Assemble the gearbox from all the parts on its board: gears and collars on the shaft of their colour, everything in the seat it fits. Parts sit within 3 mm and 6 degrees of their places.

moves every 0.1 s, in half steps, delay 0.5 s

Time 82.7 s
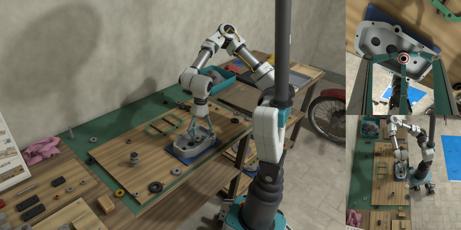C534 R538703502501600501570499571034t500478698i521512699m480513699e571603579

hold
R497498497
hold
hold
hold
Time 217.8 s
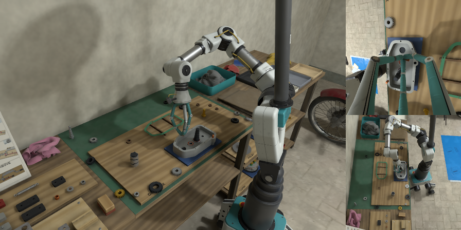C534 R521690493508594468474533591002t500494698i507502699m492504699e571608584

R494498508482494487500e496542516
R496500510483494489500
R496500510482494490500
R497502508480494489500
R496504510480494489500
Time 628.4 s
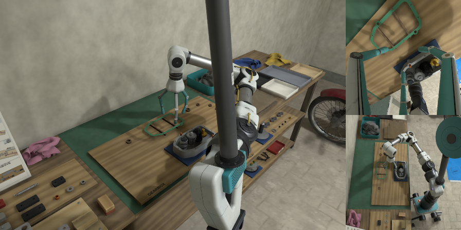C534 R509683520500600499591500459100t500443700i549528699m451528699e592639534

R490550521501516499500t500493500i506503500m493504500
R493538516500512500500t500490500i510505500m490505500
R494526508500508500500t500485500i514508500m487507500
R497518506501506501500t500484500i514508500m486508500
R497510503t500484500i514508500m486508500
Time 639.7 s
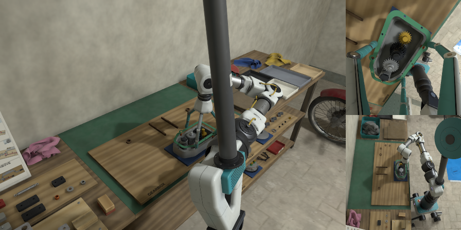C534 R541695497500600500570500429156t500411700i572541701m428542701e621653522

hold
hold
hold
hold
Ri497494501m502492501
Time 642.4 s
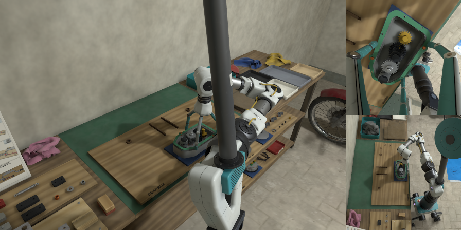C534 R541698497500600500571500429156t500411700i572541701m428541701e621654522

Rt500503501i499498500m501498500
Rt500499500i501500500m499500500
Rt500499500i501501500m499500500
Rt500499500i502501500m498501500
Rt500498500i503501500m498501500
Rm498501500
Ri503502500m497501500
Rt500499500i504503499m495502499
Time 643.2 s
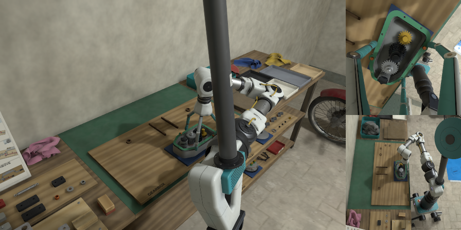C534 R541699497500600500570500429157t500411700i572541701m428542701e622654522

Rt500496500i507504499m493504499
hold
Ri503502500
Ri501501500
hold
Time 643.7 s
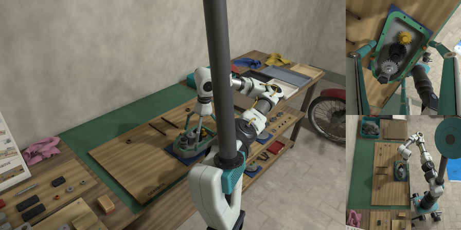C534 R541699497500600500570500429167t500407699i577544701m423544700e622654522

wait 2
R499490496
R499480496
R500462497
R501448499
R500432500
R497424503
R487426510503500500500
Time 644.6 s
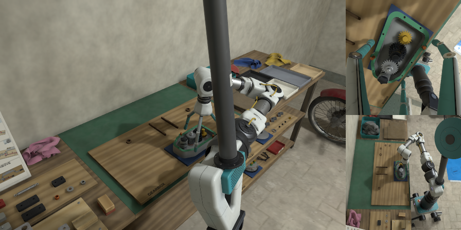C534 R541698497500600500570500429175t500403699i583548700m417548699e622654522

R475434520506500503500
R459446533506500506500e472472514
R448458544507500507500e475474511
R441470554508500508500e475478511
R436476558508500508500
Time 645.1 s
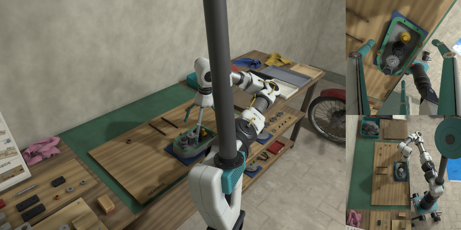C534 R541686498500600500570500429175t500403699i583548700m417548699e618651524

R435478559508500508500
R438474559510500510500
R439474558511500508500
R441474559510500510500
R438474559510500510500
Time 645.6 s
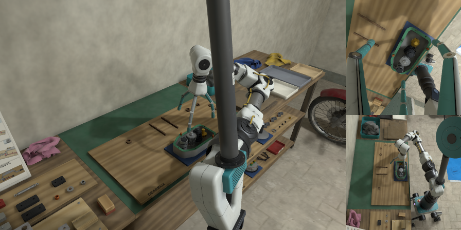C534 R531676507496600504570506429175t500403699i583548700m417548699e610645528

R441476559510500510500
R446478554510500510500
R455480545510500507500
R463484534507500507500
R472486525506500506500
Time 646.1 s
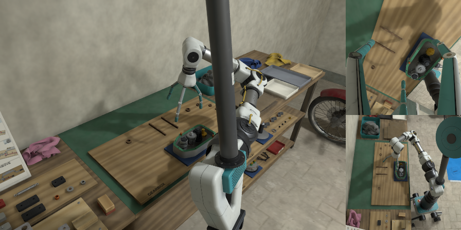C534 R518672519491599510570513430175t500403699i583548700m417548699e602641531

R479492518
R486494511
R490496504
R496498501501500501500
R499498499
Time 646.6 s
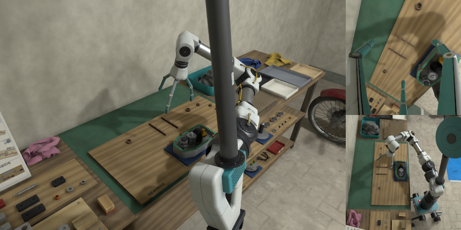C534 R506668532485598515569522431175t500403699i583548700m417548699e596639533

hold
hold
hold
hold
hold
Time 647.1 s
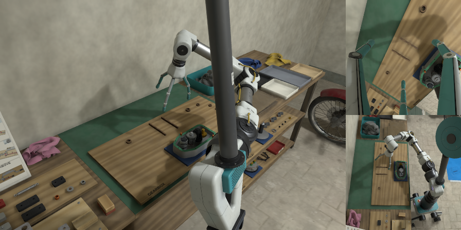C534 R504667534484597516569523431175t500403699i583548700m417548699e594638533

hold
hold
hold
hold
hold
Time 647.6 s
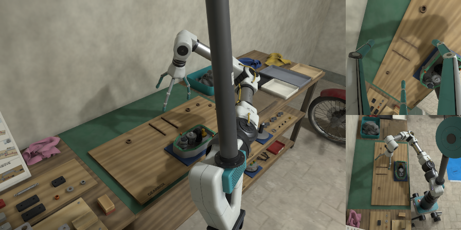C534 R504667534483597517569524431175t500403699i583548700m417548699e594638533

hold
hold
hold
hold
hold
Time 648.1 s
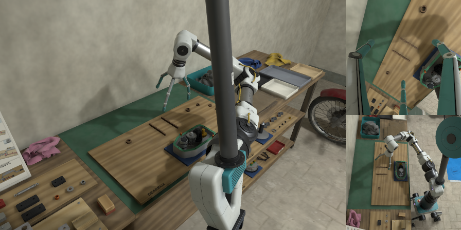C534 R504667534483597517569524431175t500403699i583548700m417548699e594638533

done
